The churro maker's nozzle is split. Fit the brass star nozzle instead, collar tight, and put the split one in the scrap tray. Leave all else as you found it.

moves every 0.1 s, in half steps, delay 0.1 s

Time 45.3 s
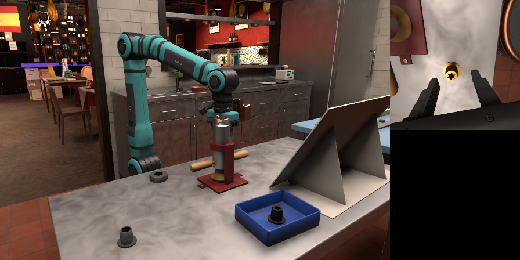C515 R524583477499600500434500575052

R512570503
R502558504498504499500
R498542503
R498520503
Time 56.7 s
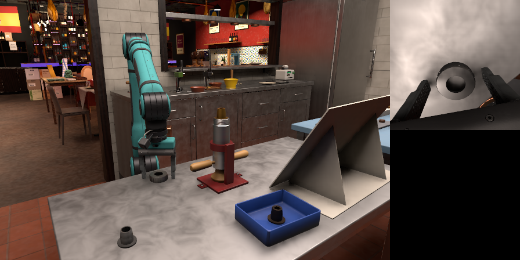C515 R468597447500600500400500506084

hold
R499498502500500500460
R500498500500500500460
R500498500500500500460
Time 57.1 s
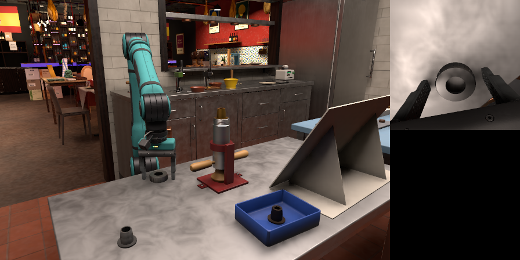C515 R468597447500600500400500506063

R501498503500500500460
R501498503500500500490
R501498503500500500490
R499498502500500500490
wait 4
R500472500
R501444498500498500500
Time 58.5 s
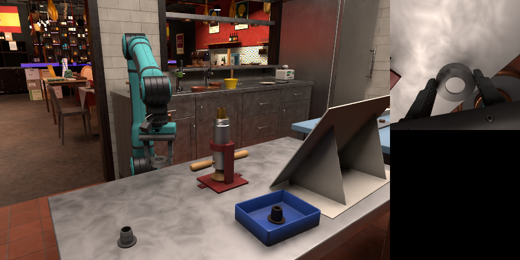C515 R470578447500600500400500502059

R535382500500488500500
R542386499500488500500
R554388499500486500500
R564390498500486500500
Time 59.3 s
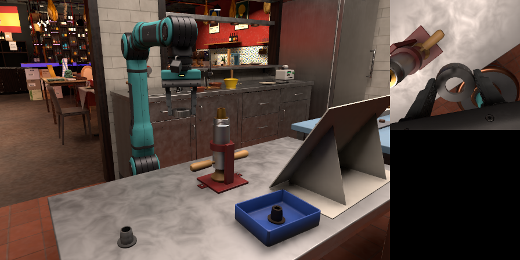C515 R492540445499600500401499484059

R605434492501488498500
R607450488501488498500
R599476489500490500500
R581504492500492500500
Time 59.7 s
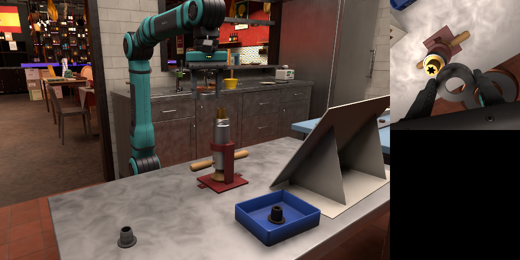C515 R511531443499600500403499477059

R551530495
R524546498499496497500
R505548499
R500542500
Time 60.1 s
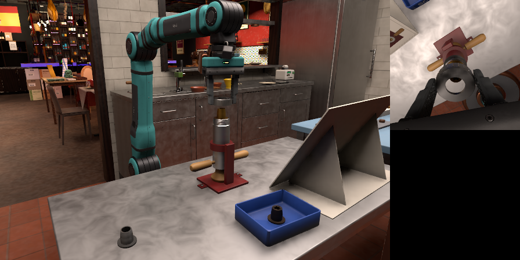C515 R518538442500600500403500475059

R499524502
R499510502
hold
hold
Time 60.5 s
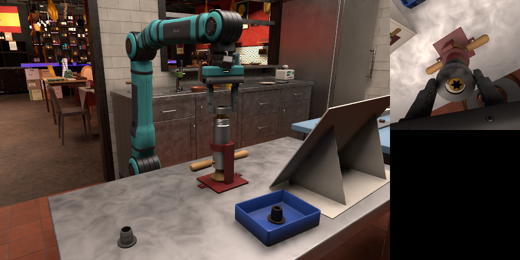C515 R518541442500600500403500475059

R496510502
R494522503
R494526503
R496520502
R499516502
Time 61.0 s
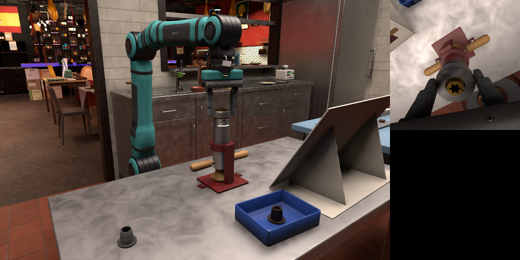C515 R518545442500600500403500475059

R497516501
R497518501
hold
hold
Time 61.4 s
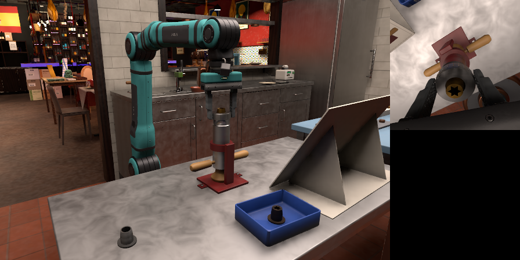C515 R518546442501600500403501475060

hold
hold
R501508503
R502504504
hold
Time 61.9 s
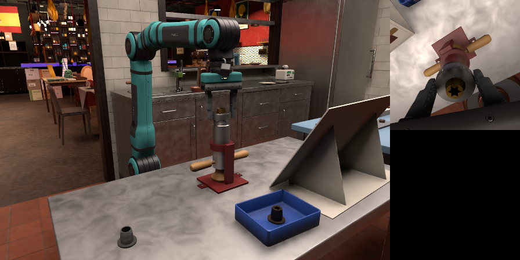C515 R518546442501600500403501475059

R503504502
R503506502
R501504503
hold
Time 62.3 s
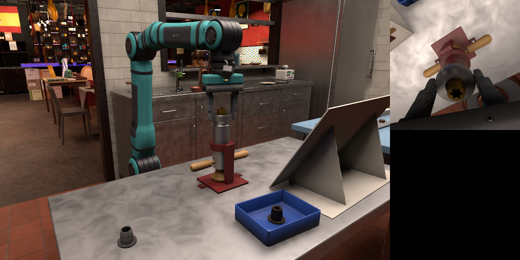C515 R518548442500600500403500475060

hold
hold
R503500502500512500500
R503500502500526500500
R503500502500548500500
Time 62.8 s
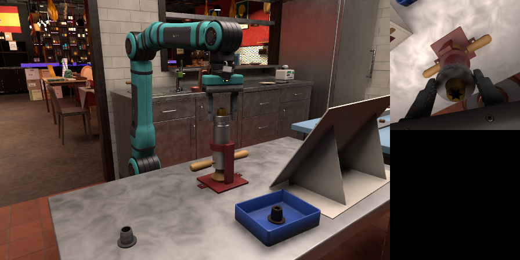C515 R518548442499600500402499479059

R503500502500566500500
R503502502498590499500
R503502502498608499500
R503502502498620499500
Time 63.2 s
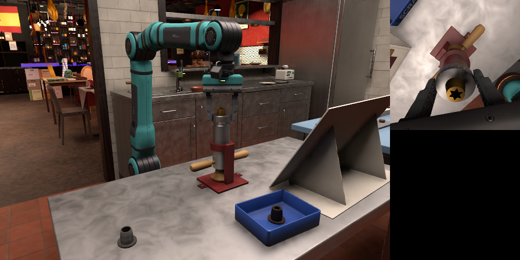C515 R518548442499600500403499523059

R503502502499622497500
R505502503499622497500
R506502501498622499500
R506502501498624499500
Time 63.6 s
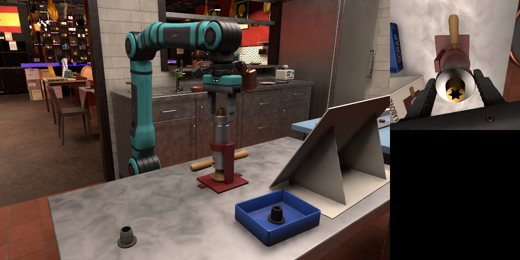C515 R517548442499600500438499579059

R506502501498624499500
R506502501499624497500
R505502499498624499500
R505502499497624498500
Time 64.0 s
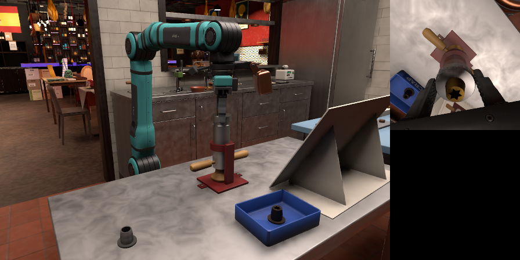C515 R517548443499600501521499598059

R506502497497624498500
R506502497497622498500
R506502497496622500500
R505502496496624500500
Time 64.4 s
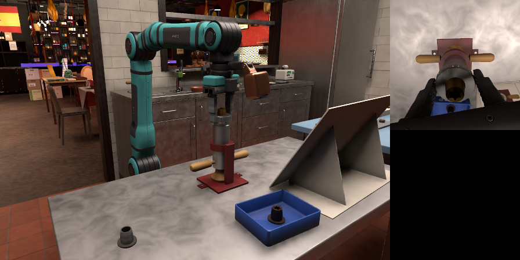C515 R517548443500600501584500555059

R505502496496624500500
R502502497497624501500
R502502497497622501500
R502502497497624501500
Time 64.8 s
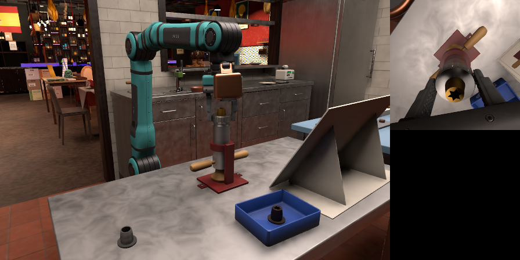C515 R518548443500600501598500480059

R502502497497624501500
R502502497497624501500
R501502498497622501500
R501502498500622500500
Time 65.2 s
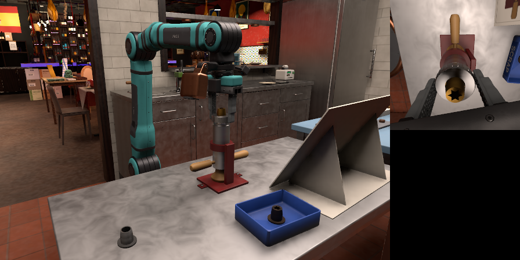C515 R518548443500600500556500417059

R501500498500624500500
R501500498500624500500
R501500498500620500500
R500500500500600500500
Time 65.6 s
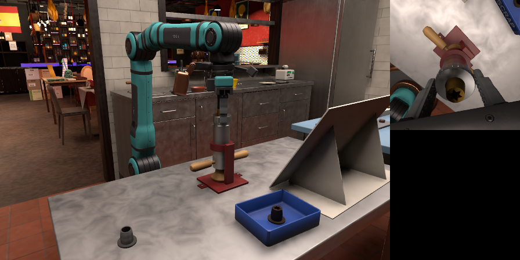C515 R518548443500600500481500402059

R500502500500574500500
R500502500500542500500
R500502500500518500514
R502502501500504500510
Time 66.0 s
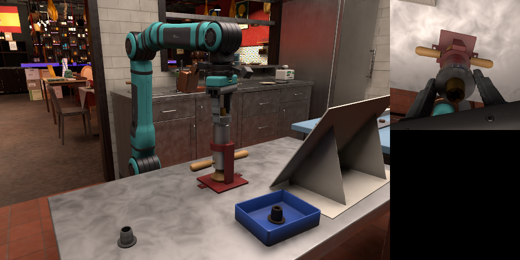C515 R518548443500600500442500418059

hold
R498496503
R498496503498494499500
R499496502500456500500
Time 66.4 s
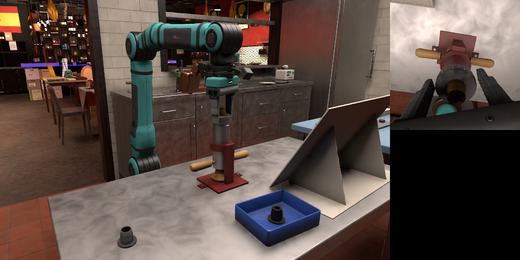C515 R518549443500600500442500418069

R499496502500414500500
R499496502500386500500
R498496503498378499500
R498496503498376499500
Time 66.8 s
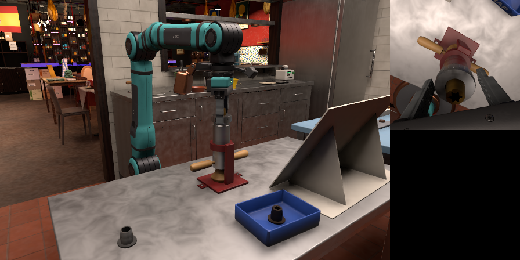C515 R518548443500600500491500400069

R498496503499376502500
R499496502499376502500
R499496502500376500500
R499498502500376500500
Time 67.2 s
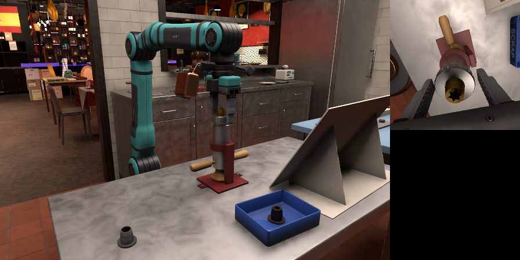C515 R518548443499600500565501424069

R499498502498376499500
R499500502498378499500
R498498503500378500500
R498498503500376500500
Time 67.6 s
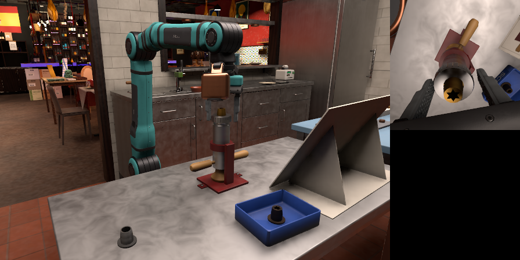C515 R518548443500600500600500492069

R499498502500376500500
R497498501501376498500
R498498499501376498500
R497498501501376498500
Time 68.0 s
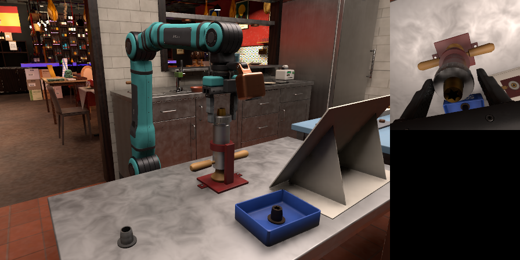C515 R518548443500600500576500565069

R499496502500378500500
R499496502500378500500
R499496502500376500500
R499498502500376500500
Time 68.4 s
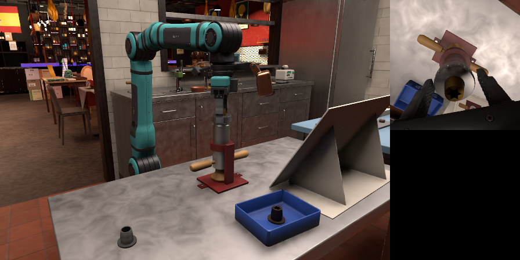C515 R518548443500600500507500600069

R499498502500376500500
R500498500500376500500
R500498500502384501500
R499498502502420501500
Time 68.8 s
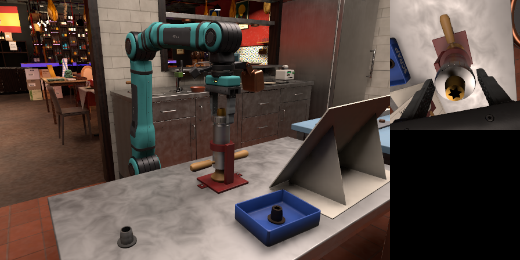C515 R518548442500600499434501575069

R499498502
hold
R499498502500500500460
R499498502500500500460
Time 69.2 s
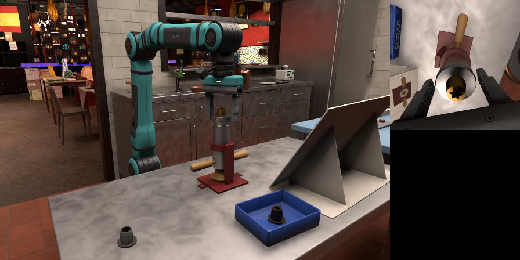C515 R518548442500600500417500556069

R499498502500500500460
R502498501500500500490
R502498501500502500490
R502498501500500500490
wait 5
R502498501498546499500
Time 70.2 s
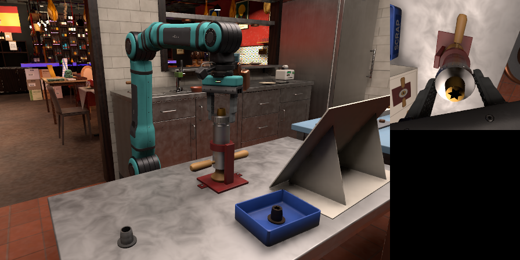C515 R518548443500600500417500556059

R502498501498594499500
R502498501498626499500
R501498503498630499500
R501498503498630499500
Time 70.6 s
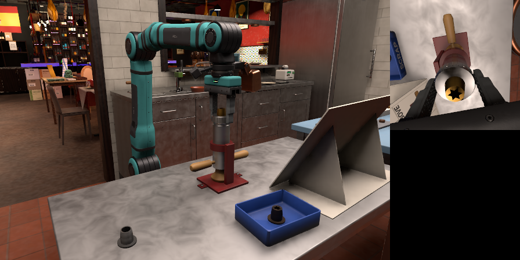C515 R518548443500600500459500591059

R501496503498632499500
R501496503498632499500
R501496503498632499500
R501496503498632499500
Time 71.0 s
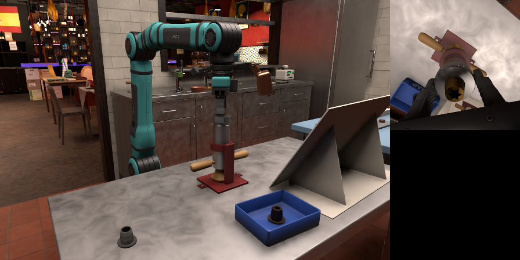C515 R518548443500600500540500592059

R501496503498632499500
R501498503499632502500
R501498503499632502500
R501498503499632502500
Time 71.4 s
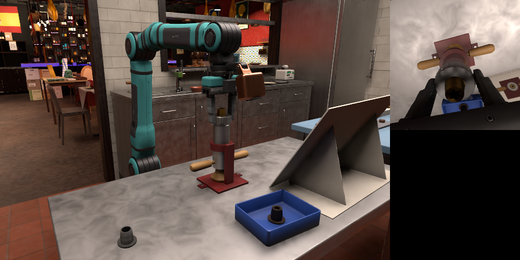C515 R518548443500600500594500533059

R501498503499632502500
R501498503499632502500
R501498503499632502500
R501498503500632500500
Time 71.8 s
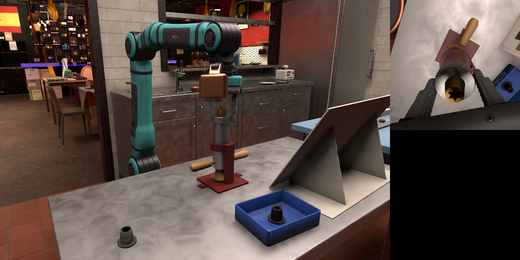C515 R518549443500600500588500452059

R501498503500632500500
R500498504500630500500
R501498505500630500500
R501498505500632500500
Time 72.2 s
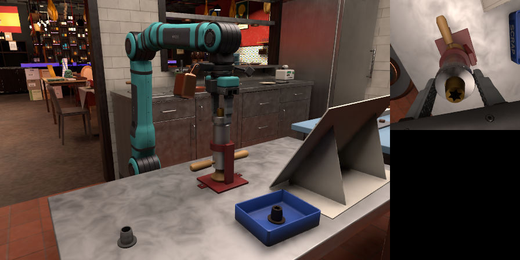C515 R518549443500600500524500403059

R501498505500628500500
R502498504500606500500
R502498504500576500500
R502498504500542500500
